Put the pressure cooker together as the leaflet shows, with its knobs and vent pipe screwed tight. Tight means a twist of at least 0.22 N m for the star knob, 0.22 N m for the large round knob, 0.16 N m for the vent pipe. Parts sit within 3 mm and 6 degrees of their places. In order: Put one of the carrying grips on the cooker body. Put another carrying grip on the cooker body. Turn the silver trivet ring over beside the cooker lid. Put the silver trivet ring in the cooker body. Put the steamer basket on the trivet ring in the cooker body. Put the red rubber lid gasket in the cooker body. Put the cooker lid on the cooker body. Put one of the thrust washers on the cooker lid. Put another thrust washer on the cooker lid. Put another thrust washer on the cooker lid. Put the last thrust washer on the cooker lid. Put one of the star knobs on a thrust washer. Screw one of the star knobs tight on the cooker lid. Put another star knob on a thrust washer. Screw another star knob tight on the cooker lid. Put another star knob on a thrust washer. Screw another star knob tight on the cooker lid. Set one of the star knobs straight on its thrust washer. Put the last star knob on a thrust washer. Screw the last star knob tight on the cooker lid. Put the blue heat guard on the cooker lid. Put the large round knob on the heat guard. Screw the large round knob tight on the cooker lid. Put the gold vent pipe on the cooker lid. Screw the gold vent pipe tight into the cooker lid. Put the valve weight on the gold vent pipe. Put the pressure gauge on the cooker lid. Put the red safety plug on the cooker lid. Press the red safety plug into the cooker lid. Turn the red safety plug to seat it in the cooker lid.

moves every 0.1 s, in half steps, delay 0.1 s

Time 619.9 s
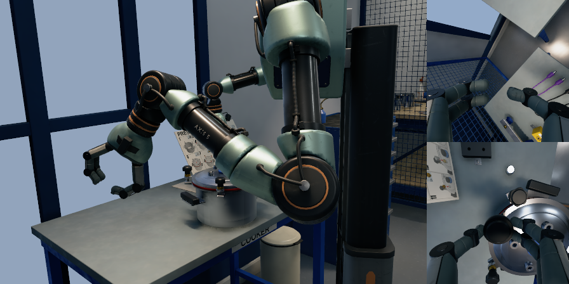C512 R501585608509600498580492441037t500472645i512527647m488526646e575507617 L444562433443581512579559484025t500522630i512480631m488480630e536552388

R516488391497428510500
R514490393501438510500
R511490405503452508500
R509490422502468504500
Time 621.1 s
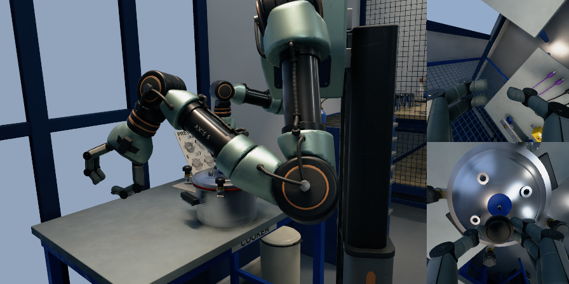C512 R506584571501600501600499508037t500472645i512527647m488526646e582541591 L444562433443581512579559484025t500522630i512480631m488480630e536552388

R503500532496510500500
R505504539496512500500
R505508533496508500500
R503510516498504500500
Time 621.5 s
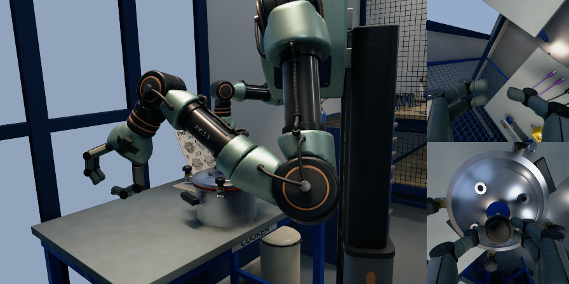C512 R506584576501600500600499503037t500472645i512527647m488526646e582529602 L444562433443581512579559484025t500522630i512480631m488480630e536552388

R502506504
R502506496
R504506496
R504508498
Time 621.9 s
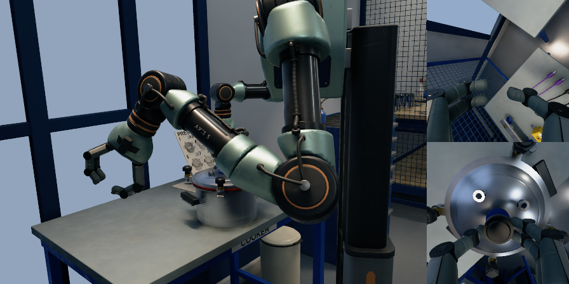C512 R506586579502600499600498501037t500472645i512527647m488526646e582526604 L444562433443581512579559484025t500522630i512480631m488480630e536552388

R502510500
R502510500
R502512500t500514496i500488497m500489497
R504510500
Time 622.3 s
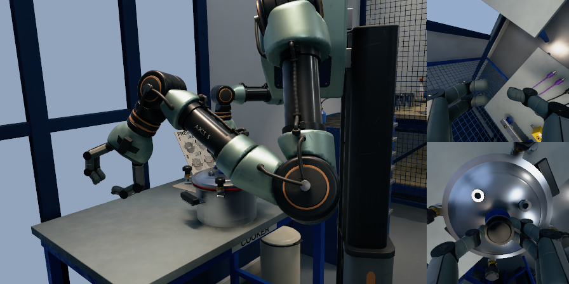C512 R506588578501600499600499501031t500476644i512524646m488523646e583529602 L444562433443581512579559484025t500522630i512480631m488480630e536552388

Rm500489497
Ri500489497
Rt500515495
R504498500500502500500t500515495
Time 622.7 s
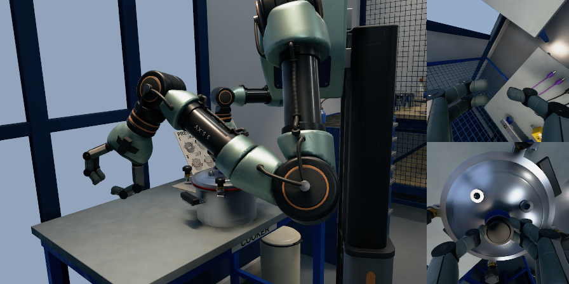C512 R506590578501600499600499501031t500475645i512523646m488523646e584530601 L444562433443581512579559484025t500522630i512480631m488480630e536552388

R504498500500510500500t500514496i500491497m500490497
R504498500500524500500t500513497i500491498m500491498
R504498500502556498500t500513497i500492498m500492498
R504500502502592498500t500513497
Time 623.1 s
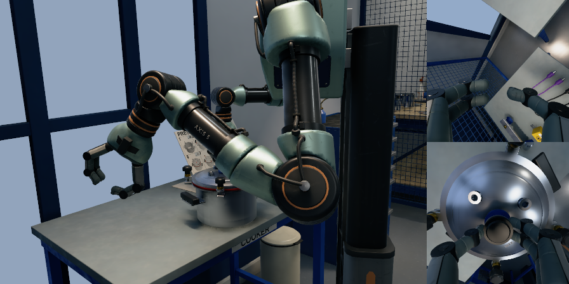C512 R506590578501600499599499488034t500473645i512524647m488524646e584530601 L444562433443581512579559484025t500522630i512480631m488480630e536552388

R504500502502612498500t500513496i500492498
R506500503502616498500m500491498
R506500503502620498500t500512497
R504500502502620498500
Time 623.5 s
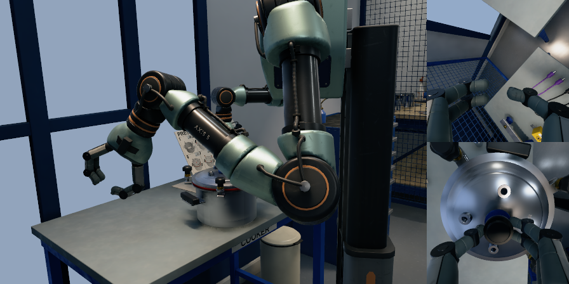C512 R506590579502600499561498421036t500472646i512526647m488526647e584530601 L444562433443581512579559484025t500522630i512480631m488480630e536552388

R504500500502620498500
R506500501502620500500
R506500501502620500500
R506500503502618500500
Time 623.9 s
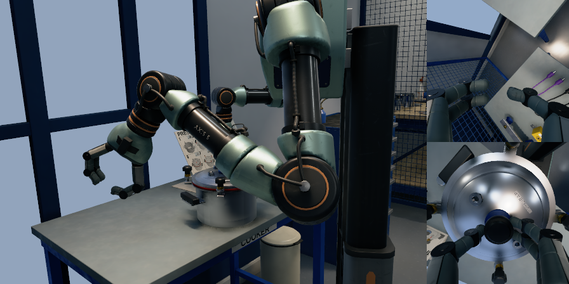C512 R507590580501600499479499402037t500473646i512526647m488527647e584531600 L444562433443581512580559484025t500522630i512480631m488480630e536552388

R506500501502620500500
R506500501500622500500
R506500501500622500500
R506500501500618498500
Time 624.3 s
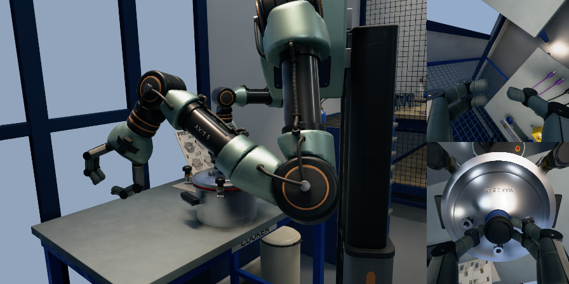C512 R508590580500600498412499452037t500473646i512527647m488527647e584531599 L444562433443581512579559484025t500522630i512480631m488480630e536552388

R504500500500620498500
R504500500500618500500
R504498500502620500500
R504498502500622498500
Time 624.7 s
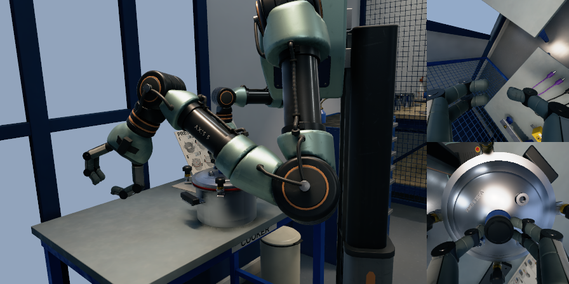C512 R508590579498600499407499536037t500473646i512527647m488527647e584532599 L444562433443581512579559484025t500522630i512480631m488480630e536552388

R504500502500620498500
R504500502500622500500
R504500502500620500500
R504500502500620500500
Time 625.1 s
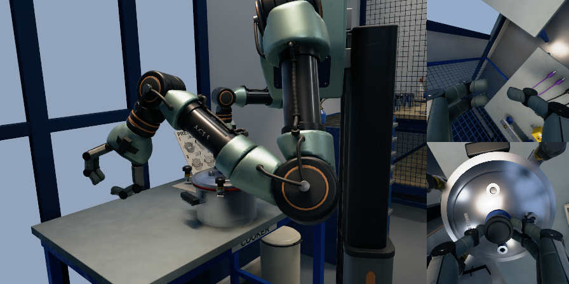C512 R508590578498600500467499594037t500472646i512526647m488526647e584532599 L444562433443581512579559484025t500522630i512480631m488480630e536552388

R504500502500620500500
R504500502500620500500
R504500502500620500500
R504500502500616500500t500513496i500492498m500492498
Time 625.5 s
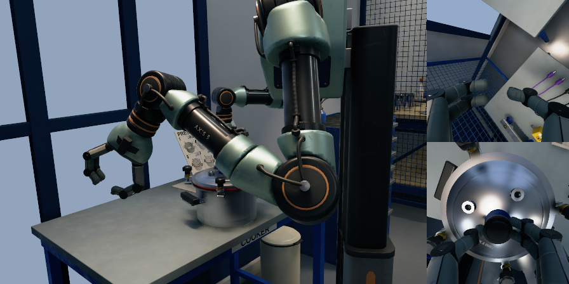C512 R507590578499600501550500587037t500471646i512525647m488525647e584532599 L444562433443581512579559484025t500522630i512480631m488480630e536552388

R504498502498586500500
R504498502498538500500
hold
hold
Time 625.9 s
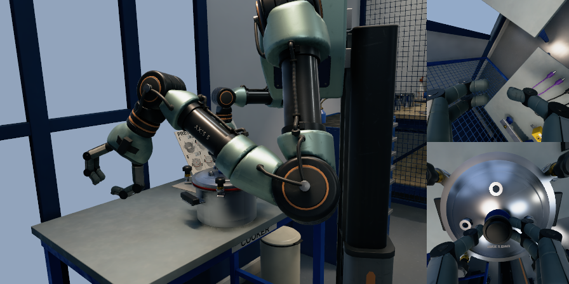C512 R507590578499600501585500552037t500471646i512525647m488525647e584531599 L444562433443581512579559484025t500522630i512480631m488480630e536552388

Rt500513497i500494499m500493498
R502500502502496500500t500506499i500497500m500497500
R502500502500494500500t500499500i500501500m500501500
R504500502500486500500t500498500i500502500m500502500
R502500502500448500500t500497500i500503500m500503500
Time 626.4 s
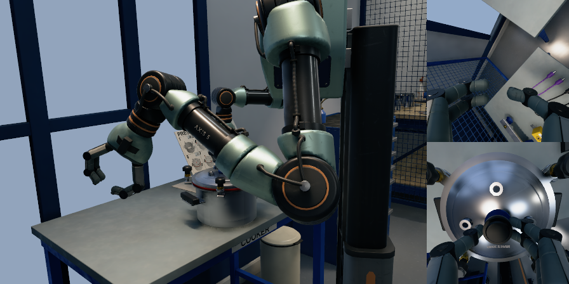C512 R507590578500600501584500554038t500470646i512526647m488526647e584532599 L444562433443581512579559484025t500522630i512480631m488480630e536552388

R502498498500408500500t500497500i500504500m500504500
R502498496500386500500t500496500i500507500m500507500
R502498496500384500500t500496499
R502496496500382500500t500499500m500503500
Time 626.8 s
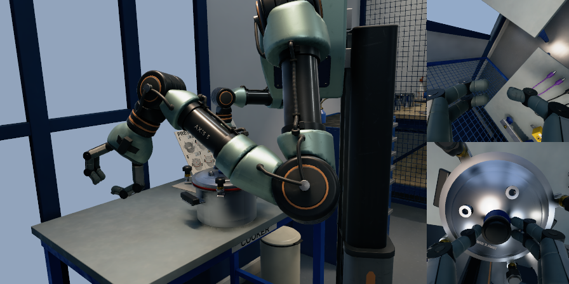C512 R507590578499600501543500590047t500466646i512530647m488530647e584533599 L444562433443581512579559484025t500522630i512480631m488480630e536552388

R504496498500384500500t500501500
R504498498500384502500t500502500
R504498500500384500500
R504498500500384500500
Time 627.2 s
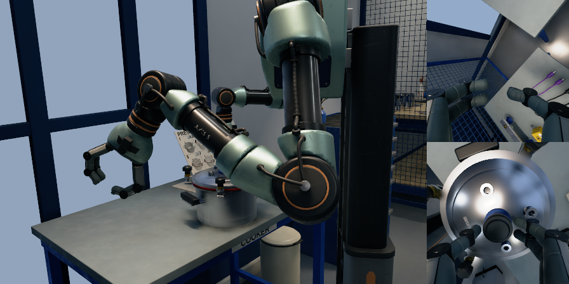C512 R508590578499600500461499592051t500465646i512534647m488533647e584532599 L444562433443581512579559484025t500522630i512480631m488480630e536552388

R502498500500382500500
R502498500500382500500
R502498500500382500500
R502498500500384500500
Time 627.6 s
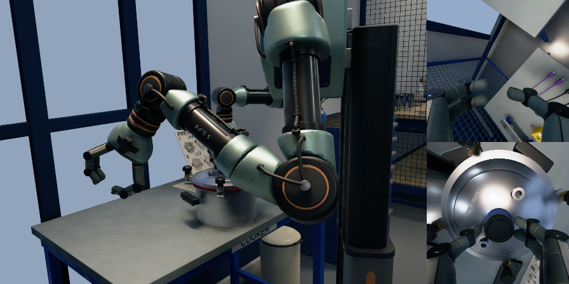C512 R509590579499600499405500531051t500465646i512534647m488533647e584532599 L444562433443581512579559484025t500522630i512480631m488480630e536552388

R504498500500384500500
R502498500500382500500
R502498500500382500500
R502498500500384500500
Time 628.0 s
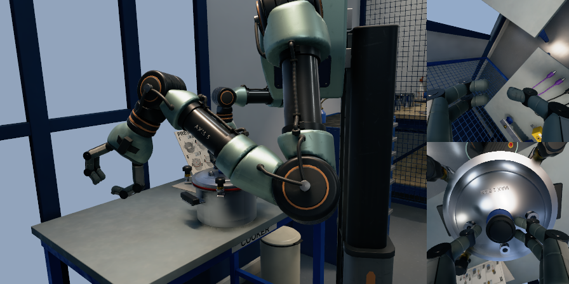C512 R508590580500600499414500449051t500465646i512534647m488533647e584531600 L444562433443581512579559484025t500522630i512480631m488480630e536552388

R502498500500384500500
R500498500500384500500
R500498500500384500500
R500498500500384500500
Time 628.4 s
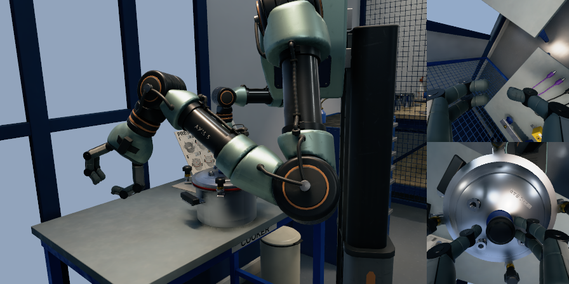C512 R507590580501600499481500402051t500465646i512534647m488533647e584531600 L444562433443581512579559484025t500522630i512480631m488480630e536552388

R500498498500384500500
R500498498500384500500
R502498498500382500500
R502498498500384500500
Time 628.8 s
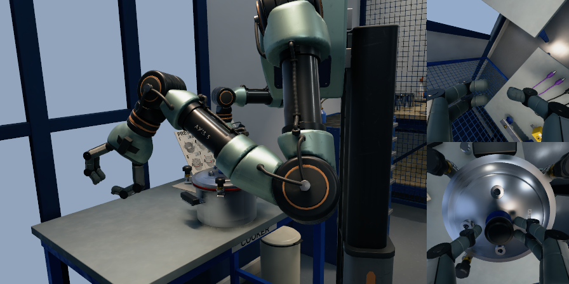C512 R506590580502600500561499421051t500465646i512534647m488533647e584531600 L444562433443581512579559484025t500522630i512480631m488480630e536552388

R502498496500392500500
R502498498500428502500
hold
R502498498500496500500
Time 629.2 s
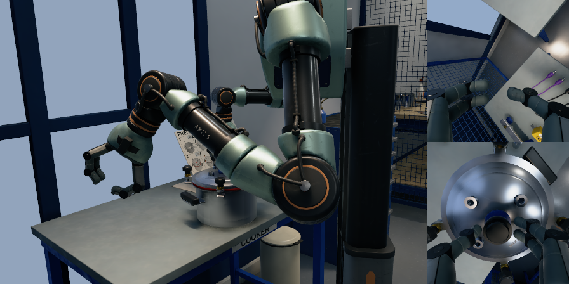C512 R506590579501600501598500480051t500465646i512534647m488533647e584531600 L444562433443581512579559484025t500522630i512480631m488480630e536552388

hold
hold
Rt500505500i500496500m500495500
R502498500500502500500t500506500i500495500m500494500
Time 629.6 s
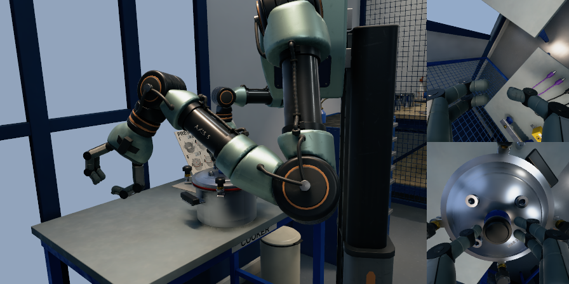C512 R506589579501600501598499482051t500465646i512534647m488533647e584531600 L444562433443581512579559484025t500522630i512480631m488480630e536552388

R502498500500506500500t500506500i500495500m500494500
R502500500500516500500t500501500i500495500m500494500
R504500498500552500500i500495500m500494500
R504498496500590500500i500495500m500499500
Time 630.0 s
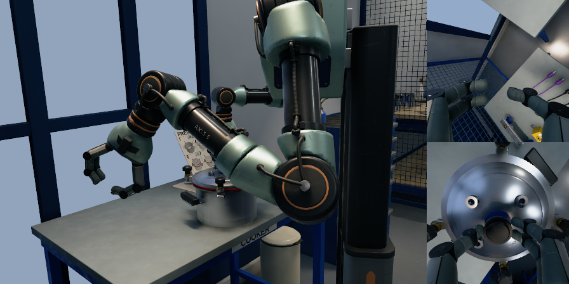C512 R506590579501600501597499476041t500469646i512528647m488528647e584531600 L444562433443581512579559484025t500522630i512480631m488480630e536552388

R502498496502612500500i500495500m500499499
R500498498502618500500i500495500
R500498498500616500500t500503499i500498499m500496499
R500498498500618502500t500507498i500496498m500493498
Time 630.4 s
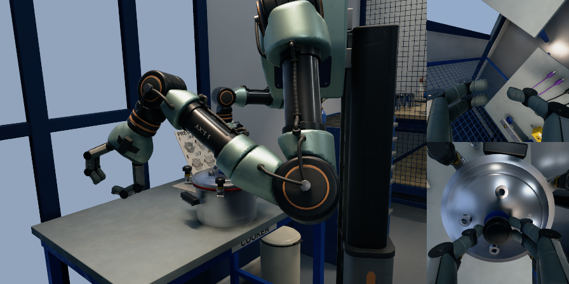C512 R507590579502600501557500418040t500468646i512524647m488528647e584533598 L444562433443581512579559484025t500522630i512480631m488480630e536552388

R500500498500616500500t500510498i500493498m500490498
R500498498500616500500t500511498i500491498m500490498
R500498498500618500500
R500498498500618500500
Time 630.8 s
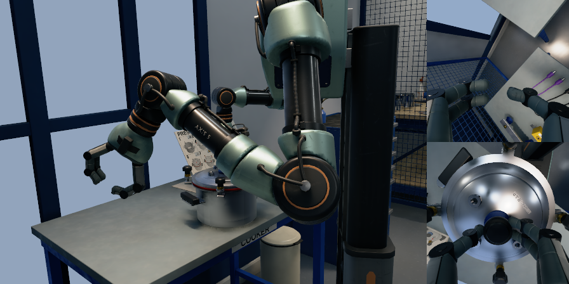C512 R507590579502600499476500403038t500470646i512524647m488527647e584533598 L444562433443581512579559484025t500522630i512480631m488480630e536552388

R500498500500618500500t500510497
R500498500500618500500
R500498500500616500500
R502498502500618500500
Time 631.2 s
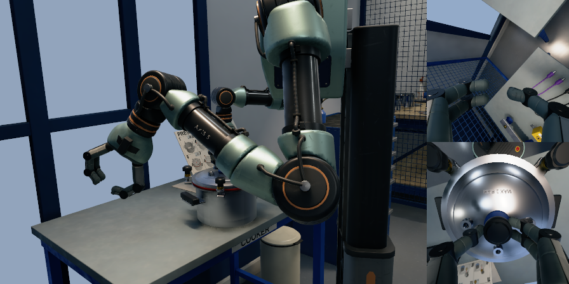C512 R508590579500600498411500454037t500471646i512524647m488526647e584534597 L444562433443581512579559484025t500522630i512480631m488480630e536552388

R502498502500618500500
R502498502502618500500
R504498502502616500500
R504498500500618500500
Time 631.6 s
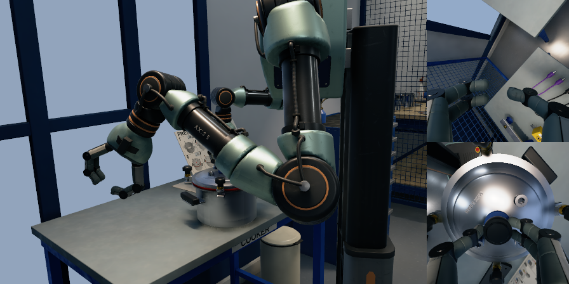C512 R508590578499600499406500535037t500470645i512524647m488526647e584534597 L444562433443581512579559484025t500522630i512480631m488480630e536552388

R506498501500618500500
R506498501500618500500
R506498501500618500500
R506498499498618500500
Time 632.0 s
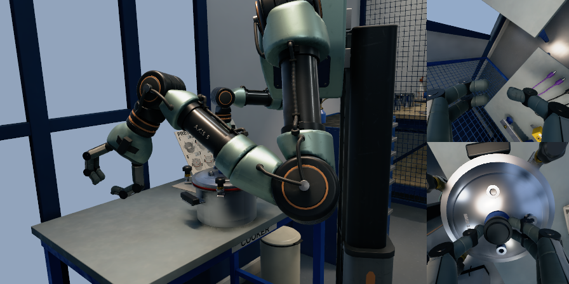C512 R507590578498600500464499593037t500471645i512524647m488526647e584534597 L444562433443581512580558484025t500522630i512480631m488480630e536552388

R506498497498618500500
R506498497500618500500
R505498494500614498500
R505498494498610500500
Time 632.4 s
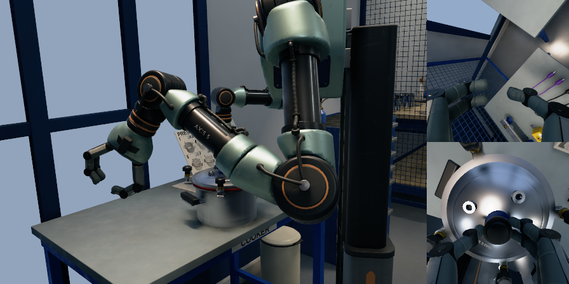C512 R507590578498600501546500589037t500471645i512524647m488526647e584533598 L444562433443581512579559484025t500522630i512480631m488480630e536552388

R505498494498572500500
R503498494500528500500
hold
hold
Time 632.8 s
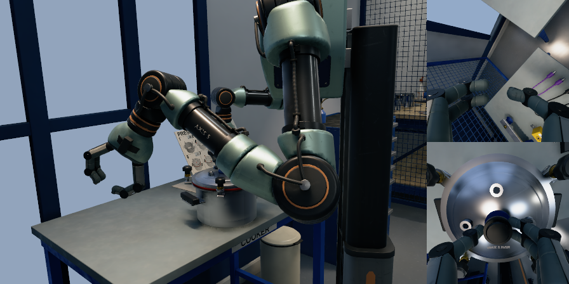C512 R506590578500600502585499553037t500471645i512524647m488526647e584534598 L444562433443581512579559484025t500522630i512480631m488480630e536552388

Rt500507499i500493498m500493499
R503498494498496500500t500502499i500498499m500497499
R503498494498492500500t500499500i500501500m500501500
R503498494500484500500t500498500i500502500m500502500
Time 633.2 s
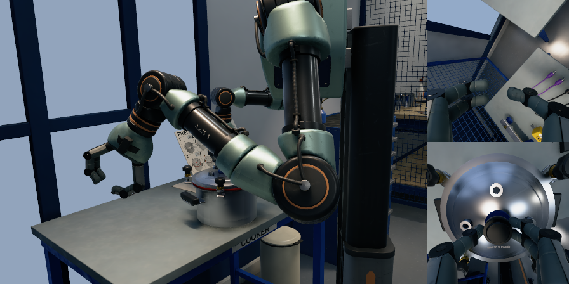C512 R506590578500600501584499553039t500470645i512525647m488527647e584534597 L444562433443581512579559484025t500522630i512480631m488480630e536552388

R505498494500448502500t500497500i500503500m500503500
R505498494500408502500t500496500i500504500m500504500
R502498498500386500500i500508500m500506500
R502498498500386500500i500506499m500504499
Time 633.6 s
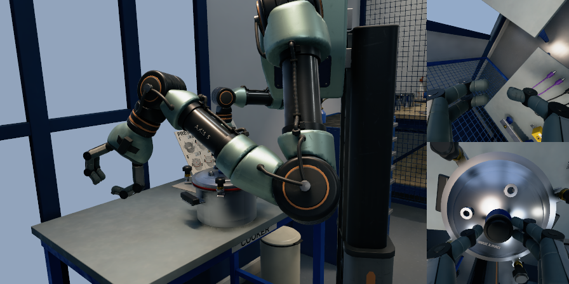C512 R507590577499600501552500585046t500467645i512530647m488531647e584533598 L444562433443581512579559484025t500522630i512480631m488480630e536552388

R502500500500382500500
R504500500500384500500i500501500
R504500500500382500500i500499500
R504498498500384500500
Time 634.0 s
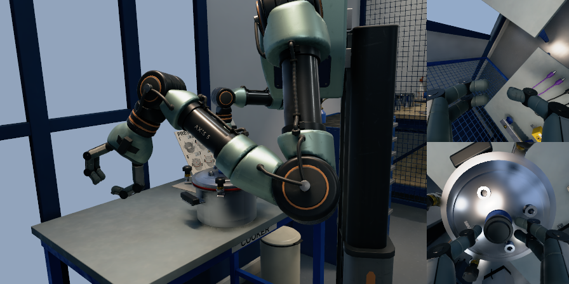C512 R508590578499600500471500596051t500466645i512534646m488534646e584533598 L444562433443581512579559484025t500522630i512480631m488480630e536552388

R504498498500382500500i500499500
R502498500500384500500
R502498500500386500500
R502498500500386500500
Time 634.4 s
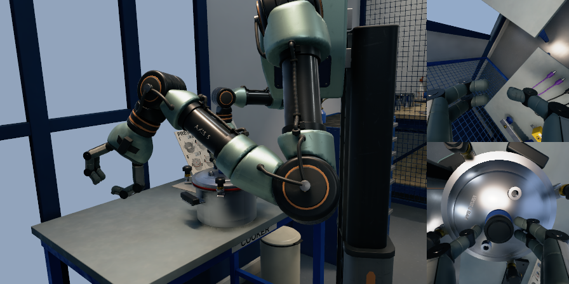C512 R508590579499600499409500541051t500466645i512533646m488534646e584533598 L444562433443581512579559484025t500522630i512480631m488480630e536552388

R502498500500384500500
R502500500500386500500
R502500500500384500500
R502498500500384500500
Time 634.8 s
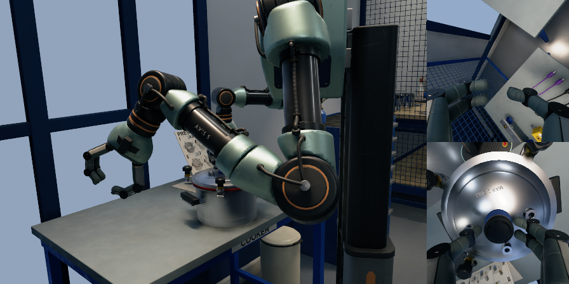C512 R508590580500600498409500459051t500466645i512533646m488534646e584533598 L444562433443581512579559484025t500522630i512480631m488480630e536552388

R500498500500384500500
R500498500500382500500
R500498500500386500500
R500498500500382500500
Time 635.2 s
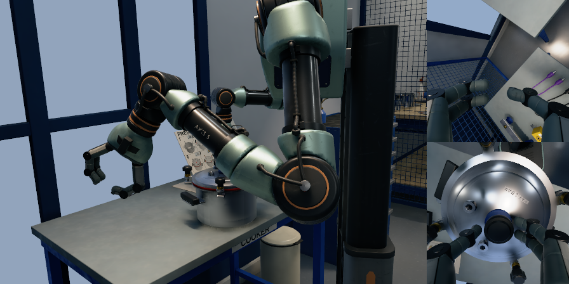C512 R507590580501600499470500405051t500466645i512533646m488534646e584533598 L444562433443581512579559484025t500522630i512480631m488480630e536552388

R500498500500386500500
R502498498500386500500
R502498498500384502500
R502498498500384502500
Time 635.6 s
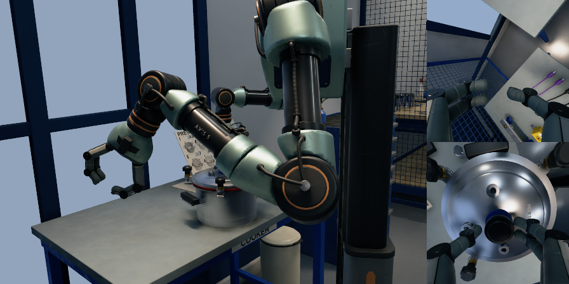C512 R506590579502600500550499413051t500466645i512533646m488534646e584533598 L444562433443581512579559484025t500522630i512480631m488480630e536552388

R502498498500382500500
R502498498500390500500
R500498498500428500500
hold
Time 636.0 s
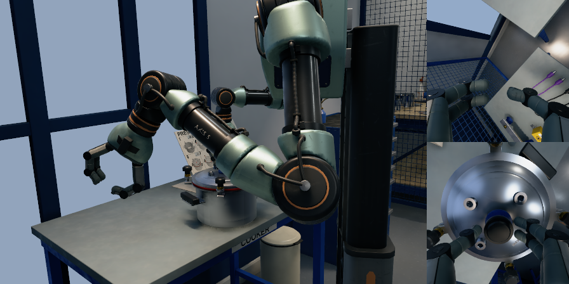C512 R506590579501600501597499475051t500466645i512533646m488534646e584533598 L444562433443581512579559484025t500522630i512480631m488480630e536552388

hold
hold
Rt500505500i500495500m500495500
R502500498500502500500
R502498498500504500500t500505500i500495500
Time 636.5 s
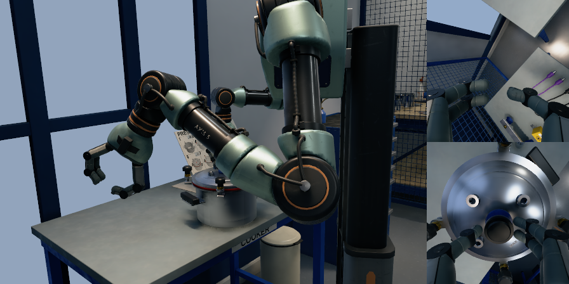C512 R506590578501600501598499480047t500468645i512531647m488532646e584533598 L444562433443581512579559484025t500522630i512480631m488480630e536552388

R502498498500514500500t500505500i500495500m500496500
R502498500500552500500t500505500i500495500m500495500
R504498500500592500500t500501500i500499500m500500501
R504498500502614500500t500504499i500497499m500497499
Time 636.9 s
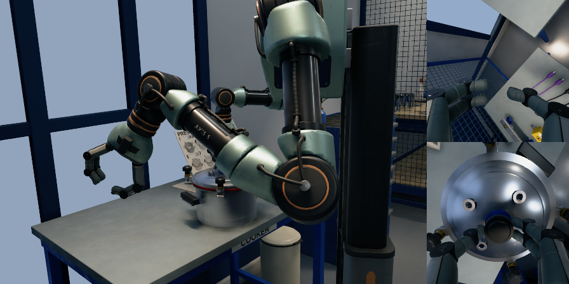C512 R506590579501600501590499456039t500472646i512528647m488529647e584534598 L444562433443581512579559484025t500522630i512480631m488480630e536552388

R504498500502618500500t500508498i500495499m500494499
R502498498500616500500t500510497i500493498m500492498
R502498498500618500500
R502498498500616500500t500510497i500492498m500492498
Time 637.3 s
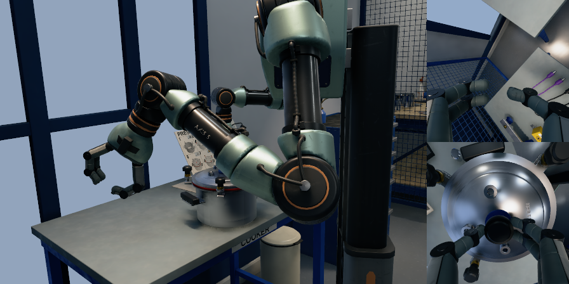C512 R506590580502600500527499404038t500473645i512527646m488528647e584533598 L444562433443581512579559484025t500522630i512480631m488480630e536552388

R502498498500618502500
R502498498500614500500
R502498498500616500500
R500498498500616500500t500508498i500493499m500493499
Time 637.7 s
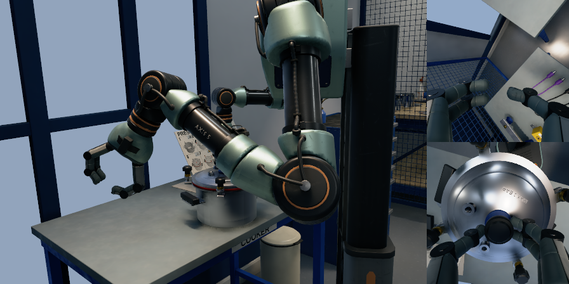C512 R507590580501600499445499416037t500473645i512527646m488528646e584533598 L444562433443581512579559484025t500522630i512480631m488480630e536552388

R500498498500616500500t500507498i500494499m500494499
R500498498500616500500t500508498i500493499m500493499
R500498498500616500500t500510497
R500498498500618500500i500492498m500492498
